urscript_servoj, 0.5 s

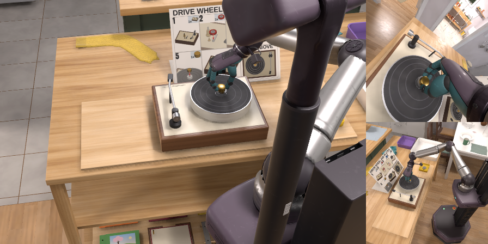R joints 67 69 70 79 -30 59 -70, 566 -164 156, -1 0 -100, 47 88 0, 20, tips 15 29 124, 24 64 125, 6 63 125, -10 43 56, -22 42 51. Torso joints 712. Base. Camera -392 533 1112, 63 -36 -69, -50 -87 0
servoj([1.1693, 1.2100, 1.2224, 1.3855, -0.5164, 1.0237, -1.2304])
rq_move(203)
set_thumb([0.015, 0.029, 0.124])
set_index([0.024, 0.064, 0.125])
set_middle([0.006, 0.063, 0.125])
set_ring([-0.010, 0.043, 0.056])
set_little([-0.022, 0.042, 0.051])
set_torso([0.712])
set_base([0.000, 0.000, 0.0000])

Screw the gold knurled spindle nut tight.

servoj([1.0448, 0.7697, 0.7969, 1.7686, -0.4421, 0.2765, -0.3174])
rq_move(245)
set_thumb([0.018, 0.047, 0.119])
set_index([0.023, 0.054, 0.122])
set_middle([0.006, 0.056, 0.123])
set_ring([-0.011, 0.043, 0.056])
set_little([-0.021, 0.042, 0.051])
set_base([0.000, 0.000, 0.0001])
